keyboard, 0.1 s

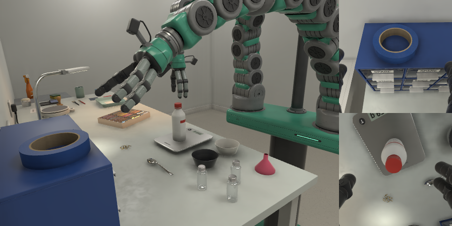R 25 191 940, -1 100 0, 27 0 -96, 104, tips 0 -62 145, 12 59 147, -12 59 147. L -116 90 440, -71 55 -44, -50 4 86, 126, tips 0 75 145, 12 -74 146, -12 -74 147. Camera 421, -1 29 96, 100 5 0

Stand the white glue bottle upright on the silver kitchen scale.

R> r5 z2 L> x1
